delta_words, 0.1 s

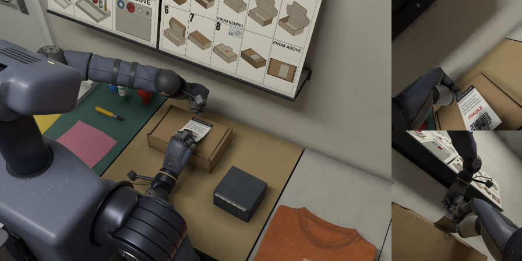R -47 1035 861, 44 32 84, 15 -95 28, 0, tips 15 41 124, 23 53 125, 7 52 125, -10 43 56, -22 42 51. L -8 1013 940, 6 100 -4, -64 0 -77, 0, tips 7 -45 123, 18 -46 124, 6 -43 74, -10 -41 66, -21 -39 59. Base. Camera 1135, -2 76 65, 100 2 0

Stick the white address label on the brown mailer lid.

Rt502508498i500497499m499495498r500500500l500500500 L down 5t507503502i499496501m500500499r500500500l500500500 B500500500
